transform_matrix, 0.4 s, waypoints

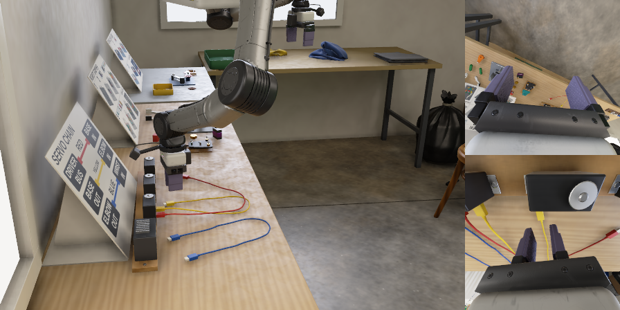R -170 -144 883, 0 0 -100, 15 99 0, 27. L 458 189 1182, 0 0 -100, 0 -100 0, 94. Base. Camera -618 -1353 1475, 43 82 -37, 89 -46 0
right matrix: -0.989 0.151 0.001 -0.170 0.151 0.989 -0.003 -0.144 -0.001 -0.003 -1.000 0.883; gripper: 0.027
left matrix: 1.000 0.000 0.000 0.458 0.000 -1.000 0.000 0.189 0.000 0.000 -1.000 1.182; gripper: 0.094
base: 0.000 0.000 0.000

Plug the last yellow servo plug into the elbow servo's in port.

right matrix: -0.989 0.151 0.001 -0.169 0.151 0.989 -0.003 -0.146 -0.001 -0.003 -1.000 0.841
